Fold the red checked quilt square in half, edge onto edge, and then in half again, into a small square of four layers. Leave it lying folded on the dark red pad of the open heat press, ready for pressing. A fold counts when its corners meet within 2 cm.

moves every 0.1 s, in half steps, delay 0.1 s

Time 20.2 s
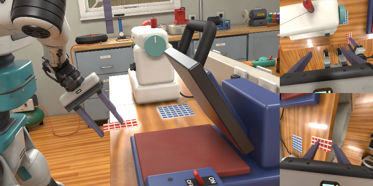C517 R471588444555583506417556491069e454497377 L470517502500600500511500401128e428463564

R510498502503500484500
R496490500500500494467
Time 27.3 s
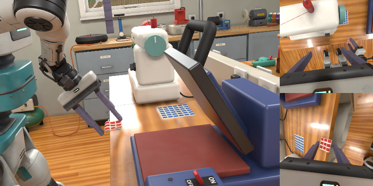C517 R471586444557582506419558491063e455494380 L470516502500600500511500401128e428462564

R500472500500500494475
R496474500
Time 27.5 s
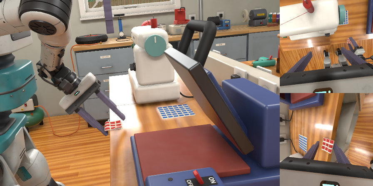C517 R471584444561579507421561491046e455493379 L470517502500600500511500401128e428463564

R504480502500500498477
hold
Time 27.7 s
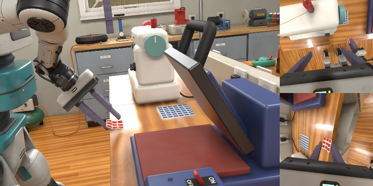C517 R471581445561579507422562491028e455492379 L470516502500600500511500401128e428463564

R502500500500500500483
hold
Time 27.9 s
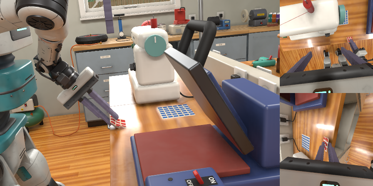C517 R471581445561579507422562491005e455492379 L470516502500600500511500401128e428463564

R502498498
R514480488500502500500
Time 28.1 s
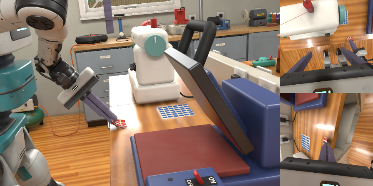C517 R471581445561579507422562491002e455492379 L470516502500600500511500401128e428463564

R529460479500506500500
R535452475500506500500
